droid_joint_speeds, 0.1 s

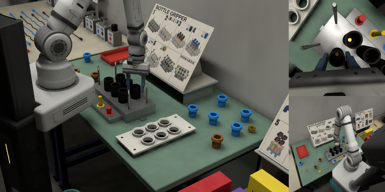R joints 22 35 135 -27 19 159, 352 -153 911, -19 -9 -98, -43 90 0, 51. Torso joints 613. Base. Camera -820 -1070 1731, 70 52 -50, 60 -80 1

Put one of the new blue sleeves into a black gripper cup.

[0.02, -0.52, 0.09, 0.36, 0.36, -0.55, 0.54, -0.001, 0.000, 0.000, 0.00]
